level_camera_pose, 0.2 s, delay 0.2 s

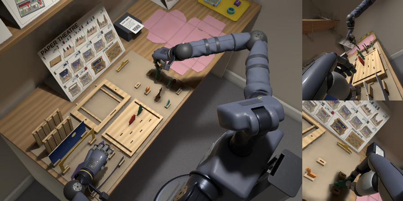R 116 1244 945, -2 100 3, -80 -3 60, 0, tips 15 38 124, 16 52 126, 7 43 67, -9 40 59, -21 40 54. L -97 1246 475, 23 84 48, -36 54 -76, 31, tips 15 -24 124, 21 -70 126, 4 -70 126, -12 -71 122, -27 -72 109. Base. Camera 2194, 6 85 52, 100 -7 0
R529811486498600503420497560000t500500500i500500500m500500500r500500500l500500500 L476812369523584548464554424031t500500500i500500500m500500500r500500500l500500500 B500500500

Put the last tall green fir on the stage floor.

R515804468492599514422485561000t501508498i501493498m500501498r499502498l500501499 L476812369524584548464554424031
